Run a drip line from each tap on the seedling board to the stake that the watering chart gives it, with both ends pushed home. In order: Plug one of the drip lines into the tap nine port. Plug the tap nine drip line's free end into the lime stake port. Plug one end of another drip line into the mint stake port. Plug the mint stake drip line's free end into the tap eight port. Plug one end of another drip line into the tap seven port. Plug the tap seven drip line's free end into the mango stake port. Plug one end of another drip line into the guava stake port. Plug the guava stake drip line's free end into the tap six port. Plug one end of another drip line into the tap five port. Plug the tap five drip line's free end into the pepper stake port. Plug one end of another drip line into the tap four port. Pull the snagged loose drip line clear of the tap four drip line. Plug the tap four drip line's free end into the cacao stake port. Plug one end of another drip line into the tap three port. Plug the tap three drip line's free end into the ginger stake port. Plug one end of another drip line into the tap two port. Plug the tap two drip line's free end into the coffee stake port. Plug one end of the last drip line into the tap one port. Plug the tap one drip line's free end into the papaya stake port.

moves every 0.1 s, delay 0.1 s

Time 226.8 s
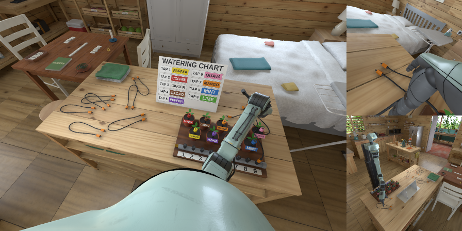C553 R618667379494598520594499533082t519487647i519625648m508553590r487548580e542644293

R496492503499488501500
R496491503499487501500
R497491503499487501500
R497492502499488500500
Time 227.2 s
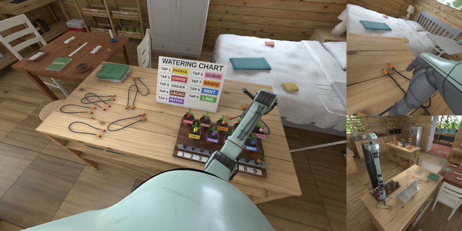C553 R616663381490598516586501550082t519487647i519625648m508553590r487548580e544642293

R497492502499488500500
R497492503499488500500
R496492503500488500500
R495493503500487500500
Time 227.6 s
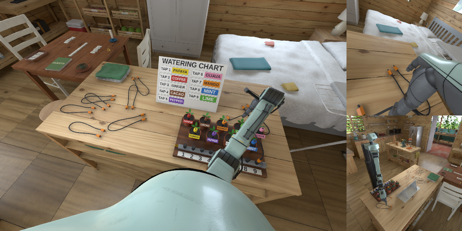C553 R614660382488599512575501566082t519487647i519625648m508553590r487548580e547639294

R496492503500487499500
R496493503500488499500
R495496503500488500500
R494498503499488501500
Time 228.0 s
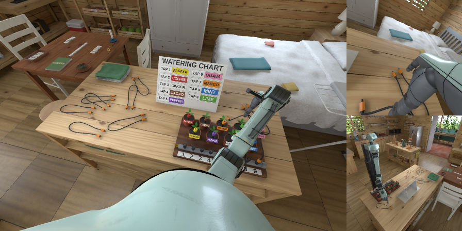C553 R612656383487599509561501579082t519487647i519625648m508553590r487548580e550637295

R493500503499488501500
R493501503500488500500
R492502502500487500500
R492501502500487501500
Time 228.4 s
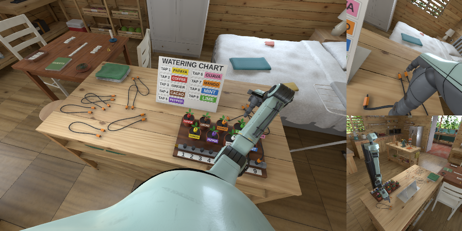C553 R609656385485599505545502589082t519487647i519625648m508553590r487548580e552635296

R493502503500488502500
R493502503500488501500
R493502502501488501500
R493502502501488501500
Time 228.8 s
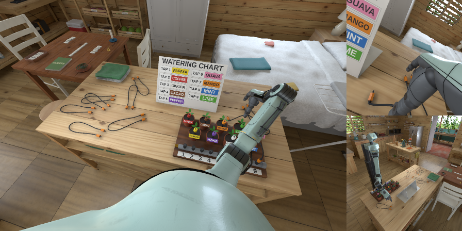C553 R606657386483599502527503596082t519487647i519625648m508553590r487548580e554633297

R493502502501488502500
R493502503501488502500
R493502502502488502500
R492502502502488502500
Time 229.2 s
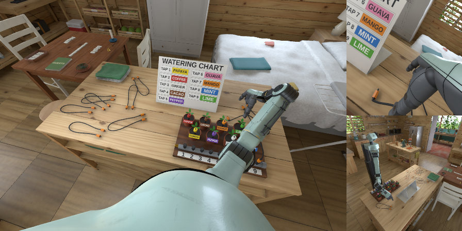C553 R602658387481598500508501600082t519487647i519625648m508553590r487548580e556630298

R493501502502490502500
R495501502501492502500
R496501501501494502500
R497501501501496501500
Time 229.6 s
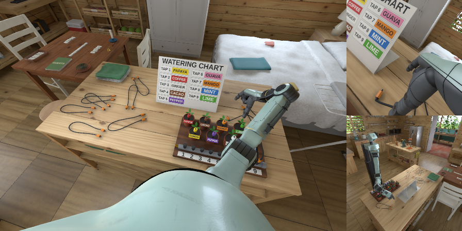C553 R599659388478598499492499600082t519487647i519625648m508553590r487548580e559627299

hold
R500500500500499500500
hold
R500500500
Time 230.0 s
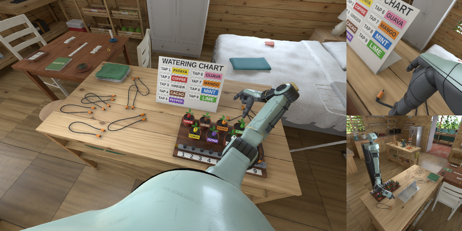C553 R598659388477597499488498599082t519487647i519625648m508553590r487548580e559626300

hold
hold
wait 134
R499500500500501499500t500506501i500492502
R499500499500502498500t500510501i500489502
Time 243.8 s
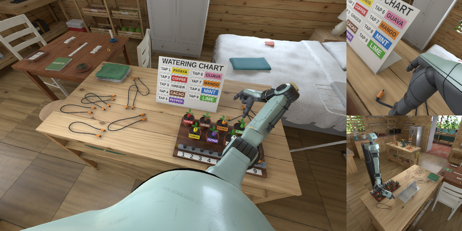C553 R598659388478597499488498599082t519487647i519624648m508553590r487548580e559626300

R498500498500502496500t500512501i500487501
R497500499500503495500t500511500i500489500
R496501498500504494500t500511500i500490500
R496501497499505493500t500510500i500490496
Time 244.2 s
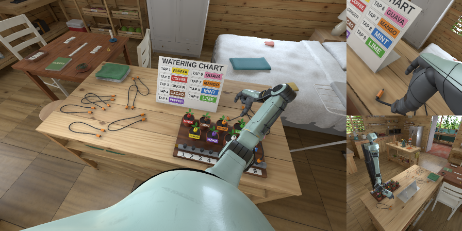C553 R598660388484599500492499600059t519502649i519608650m508553590r487548580e556629299

R497502497499506493500t500509497i500489491
R497501497499507493500t501510490i502490486
R496501497499507493500t502511484i503491485
R496501497499506494500t502509484i502491490
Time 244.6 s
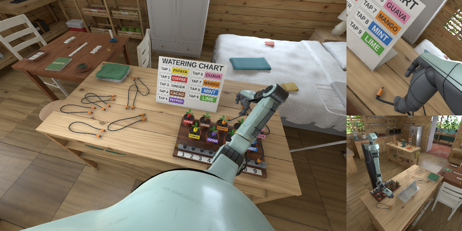C553 R597660386495600500502500600037t520516642i521593638m508553590r487548580e550636297

R496501497498507494500t501508489i501491495
R496502497498507494500i500497499
R496501497499507494500t500503499i500497500
R496502497499507494500i500498500
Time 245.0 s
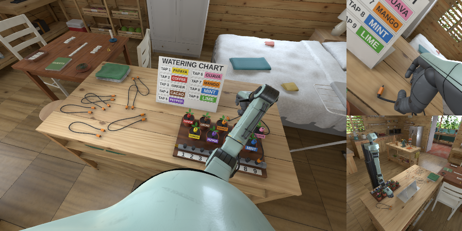C553 R596661385504600498513502599024t522525628i522584630m508553590r487548580e545640295

R496502497498507495500t500501500
R496502496498508495500t500505500
R496501497499508494500t500502499i500498499m500500499
R496502497499508494500t501503499i501497499m500500496r500500497
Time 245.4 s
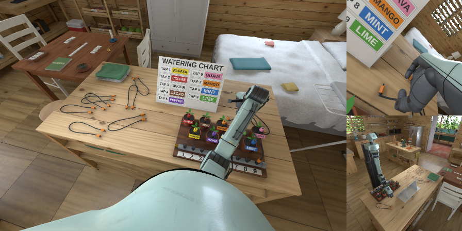C553 R594661383511599495525502597020t522528629i523582631m508553590r487548580e539644294

R496501497499508495500t500501500i500499500m499500500r500500501
R496502497499508495500i500499500m500500501r500500501
R497502498499507495500t500501501i500502501m500500502
R497501498499507495500t500501500
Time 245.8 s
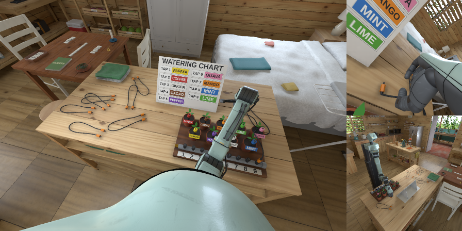C553 R593662382518598492537500593017t522530629i523580630m508552589r487548580e534647293

R496501496499508494500i500501500
R495503496499508494500
R497506497499507495500
R498509497499505496500
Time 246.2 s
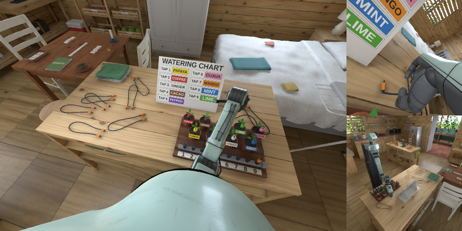C553 R592663380525596489547498588017t522531629i523582630m508553589r487548580e529650292

R498512496499503497500
R498512497
R499512498
R501513498
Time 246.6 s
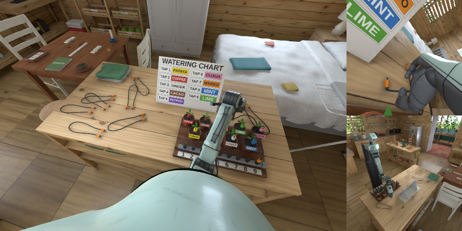C553 R591668378528595487551497586017t522531629i523581630m508553589r487548580e526652290

R502513497
R502513497
R503511497
R503508498
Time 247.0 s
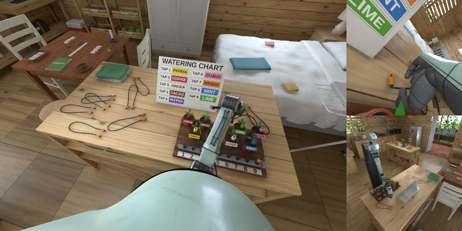C553 R592674377528595486551497586017t522531629i523581630m508553589r487548580e525653288

R502506498
R502504499
hold
R501500500
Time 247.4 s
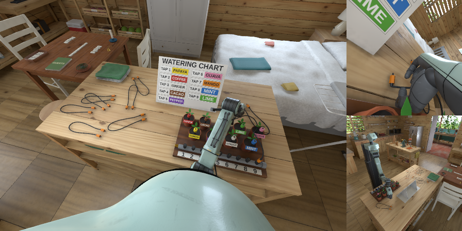C553 R593676377528595487551497586017t522531629i523581630m508553589r487548580e525654286

hold
hold
R499500499t500502500i500499500
Rt500505500i500495500
R499499498
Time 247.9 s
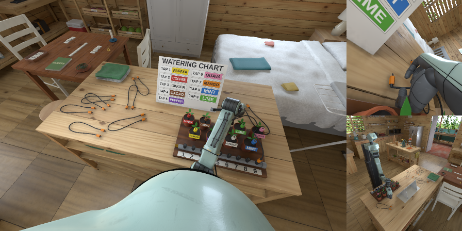C553 R593676376528595487551497586016t522531629i523581630m508553589r487548580e525654286

R499499498i500495500
R499500498i501495500
R499500498t500501500i501495500
R499500498t500502500i501495500
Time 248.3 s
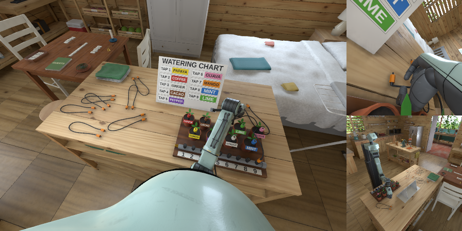C553 R593676376528595487551497586009t522536629i524575630m508553589r487548580e525655286

R499501498t500503500i500495500
R499501498t500504500i500495500
R499501498i500495500
R499500499t500504500i501495500
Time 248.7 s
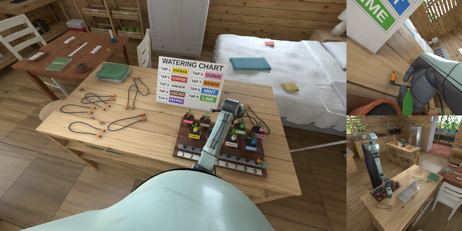C553 R592676375528595487551497586003t522539629i524569631m508553589r487548580e524655285

Rt500504500i501495500
Rt500505500i501495500
Rt500505499i500495499
Rt500505500i500496499
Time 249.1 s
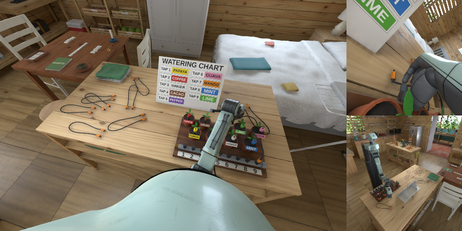C553 R592676375528595487551497586000t522543629i525563631m508553589r487548580e524655285

Rt500506499
Rt500503498i500498498
Rt501505497i501495497m500500497r500500497
Rt501506496i502494496m500500496r500500496
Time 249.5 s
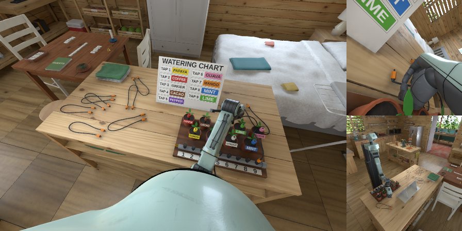C553 R592676375528595487551497586000t522545630i525563632m508553589r487548580e524655285

Ri501494497
Rm500500496r500500496
Rm500500496
Rm500500496r500500497
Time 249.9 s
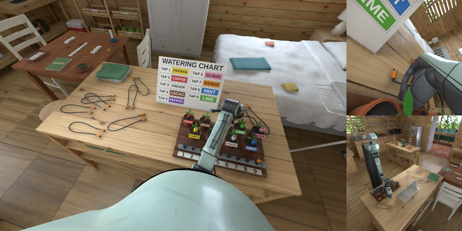C553 R592676375528595487551497586000t522545630i525562631m508553585r487548575e524655285

Rm500500496r500501497
Rm500500496r500501497
Rr500501497
Rm500500497r500501497
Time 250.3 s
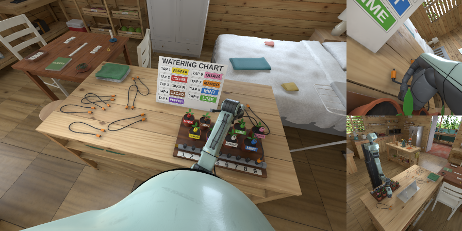C553 R592676375528595487551497586000t522545630i525562631m508553579r487549571e524655285

Rm500501497
Rr500501498
Rt501505497i501496497m500501500r500501500
Rt500500498i500503499m500498504r500499504
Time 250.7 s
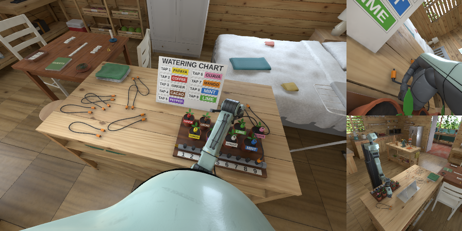C553 R592676375528595487551497586000t522545630i525562631m508554576r487551568e524655285

Rt500495499i499510500m500500507r500497508
Rt500493500i498512500m500499508r500497509
Ri499510500r500499507
Rm500500506
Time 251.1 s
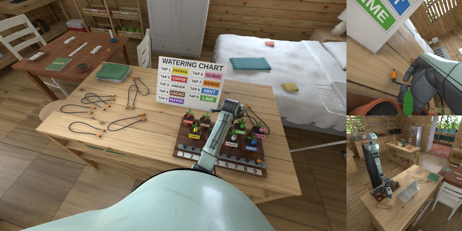C553 R592676375528595487551497586004t522539629i524573631m508553584r487548577e524655285

Rt500499500m500499504
Rm500500504
hold
hold
hold
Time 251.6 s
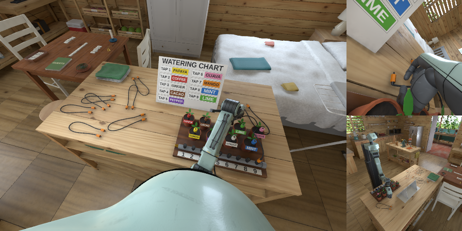C553 R592676375528595487551497586007t522537629i524576630m508552590r487548579e524655285

R500501500
R501501500
R501502499
R502502499
R502502499
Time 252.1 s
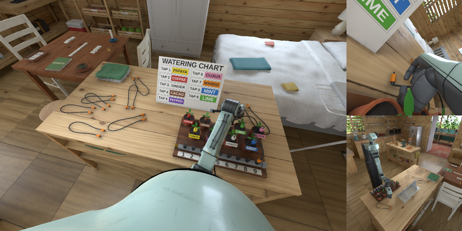C553 R592676375528595487551497586007t522538629i524576630m508552590r487548579e524655284

R501501500
R500501500
hold
hold
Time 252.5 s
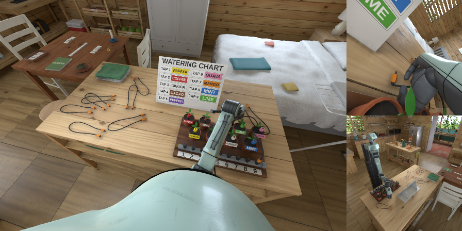C553 R593677374528595487551497586007t522537629i524576630m508552590r487548579e524655284

hold
Rt500496500i499504500
R501500501t500493501i499506500
Rt500494500
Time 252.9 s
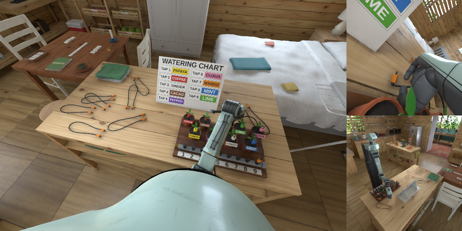C553 R593677374528595487551497586010t522536629i524578630m508552590r487548579e524655284

R501499501
hold
hold
hold
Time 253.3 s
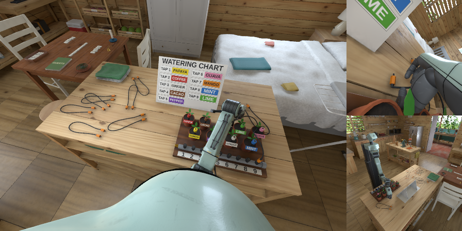C553 R593677375528595487551497586017t522531629i523582630m508552590r487548579e524655285

R500498500
R501496500
R501493501
R501491502
R501489502
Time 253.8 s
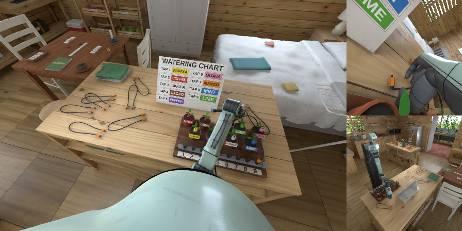C553 R593675375528595487551497586017t522531629i523582630m508552590r487548579e525655285

R501488502
R502488502
R501490502
R501494502
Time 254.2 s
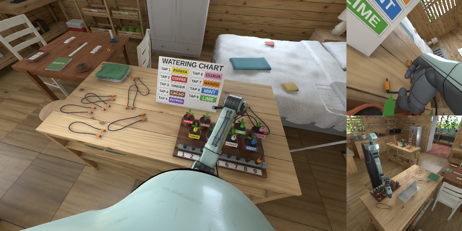C553 R594670376528595487551497586017t522531629i523582630m508552590r487548579e526653288

R500495502
hold
R500499500
hold
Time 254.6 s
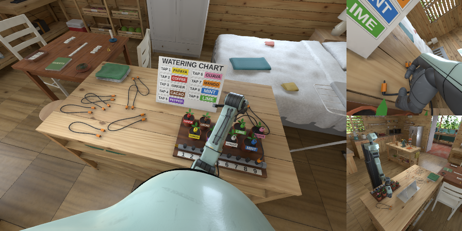C553 R594668376528595487551497586017t522531629i523582630m508552590r487548579e527652289

hold
Rt499502502i501498501
hold
Rt499502502
Rt500502502i501498501
Rt500503502
Ri501498501
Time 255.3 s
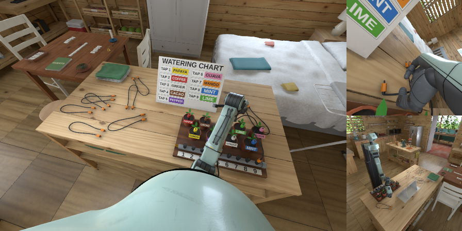C553 R594668376528595487551497586013t521533631i524579632m508552590r487548579e527652289

Rt500503502
Ri501498501
Rt500502502
Rt500502502i501498501
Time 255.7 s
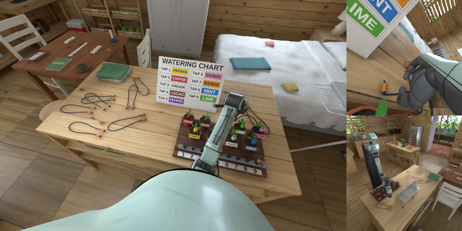C553 R594668376528595487551497586009t521537634i525577633m508552590r487548579e527652289

Rt500502502
Rt500502502i501498501
hold
Rt500501502i501498501
Rt499500502
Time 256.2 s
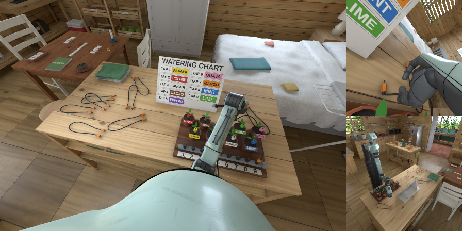C553 R594668376528595487551497586005t521539638i527574635m508552590r487548579e527652289

Rt499499502i500498501
Rt499499502
Rt499499502i500498501
hold
Rt499499501i500498500
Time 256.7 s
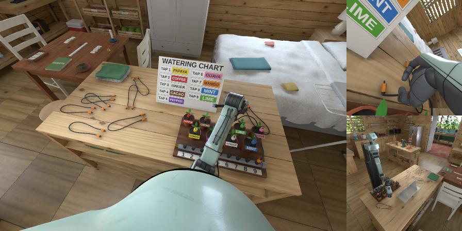C553 R594668376528595487551497586005t520538641i527572636m508552590r487548579e527652289

Rt500498501i500498500
Rt500498501
Rt500499501i500498500
Rt500499501
Ri500498500
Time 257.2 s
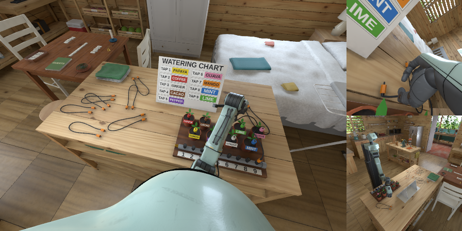C553 R594668376528595487551497586005t520536642i527569636m508552590r487548579e527652289

hold
Rt499499501
Ri500500501
hold
